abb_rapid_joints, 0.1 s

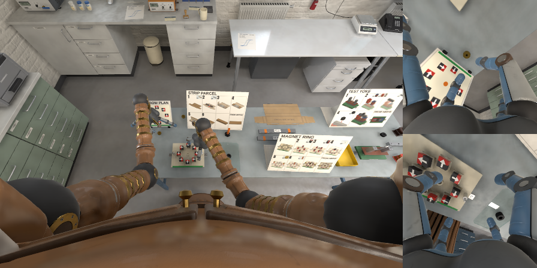R joints -68 5 42 89 -3 -92 130, 511 -8 107, 1 0 -100, -25 -97 0, 158, tips 0 -91 179, 85 0 179, 0 86 179, -85 0 179. L joints -9 16 22 79 -6 -93 -13, 646 324 134, 0 0 -100, -100 0 0, 45, tips 0 32 178, 146 0 158, 0 -32 179, -146 0 157. Torso joints 741. Base. Head 0 63. Camera 100 2 1105, 45 0 -89, 0 -100 0
T_ROB_R: MoveAbsJ [-67.8,4.7,42.3,88.8,-3.5,-91.8,130.1], vmax, fine, tool0;
T_ROB_R: g_MoveTo 157.7;
T_ROB_R: Set_thumb [0.0,-91.0,178.7];
T_ROB_R: Set_index [85.1,-0.1,178.8];
T_ROB_R: Set_middle [0.2,86.2,179.1];
T_ROB_R: Set_ring [-85.1,-0.1,178.8];
T_ROB_L: MoveAbsJ [-8.7,15.6,22.3,78.5,-5.9,-92.9,-13.0], vmax, fine, tool0;
T_ROB_L: g_MoveTo 44.6;
T_ROB_L: Set_thumb [0.0,32.1,178.4];
T_ROB_L: Set_index [145.9,0.1,157.7];
T_ROB_L: Set_middle [0.0,-32.1,178.8];
T_ROB_L: Set_ring [-145.7,0.0,157.5];
Set_torso [741.3];
Set_base [0.0,0.0,0.0];
Set_head [-0.1,63.0];

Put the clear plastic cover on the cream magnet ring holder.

T_ROB_R: MoveAbsJ [-67.3,1.1,42.8,92.0,-1.1,-92.4,135.3], vmax, fine, tool0;
T_ROB_R: g_MoveTo 140.7;
T_ROB_R: Set_thumb [0.0,-83.0,178.7];
T_ROB_R: Set_index [73.1,-0.1,178.8];
T_ROB_R: Set_middle [0.2,75.2,179.1];
T_ROB_R: Set_ring [-73.1,-0.1,178.8];
T_ROB_L: g_MoveTo 44.8;
T_ROB_L: Set_thumb [0.0,32.2,178.4];
T_ROB_L: Set_index [145.2,0.1,157.8];
T_ROB_L: Set_middle [0.0,-32.4,178.7];
T_ROB_L: Set_ring [-145.9,0.0,158.2];
